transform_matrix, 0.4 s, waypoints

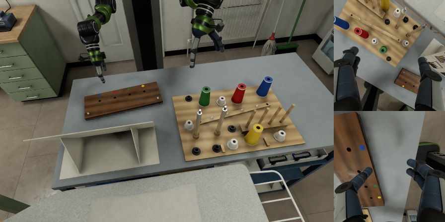R 472 -303 94, 0 0 -100, -100 0 0, 76, tips 0 -47 145, 12 46 147, -12 46 147. L 744 155 324, 28 14 -95, 42 -91 -1, 126, tips 0 75 145, 12 -74 147, -12 -74 147. Base. Camera 1330 -117 813, -59 10 -80, 22 98 -4
right matrix: 0.000 -1.000 0.001 0.472 -1.000 0.000 0.002 -0.303 -0.002 -0.001 -1.000 0.094; gripper: 0.076; thumb: 0.000 -0.047 0.145; index: 0.012 0.046 0.147; middle: -0.012 0.046 0.147
left matrix: 0.862 0.421 0.282 0.744 0.397 -0.907 0.140 0.155 0.315 -0.009 -0.949 0.324; gripper: 0.126; thumb: 0.000 0.075 0.145; index: 0.012 -0.074 0.147; middle: -0.012 -0.074 0.147
base: 0.000 0.000 0.000

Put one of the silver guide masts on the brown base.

right matrix: 0.000 -1.000 -0.001 0.474 -1.000 0.000 0.000 -0.301 0.000 0.001 -1.000 0.094
left matrix: 0.863 0.421 0.280 0.746 0.398 -0.907 0.139 0.156 0.312 -0.008 -0.950 0.324
base: 0.060 0.047 -0.003
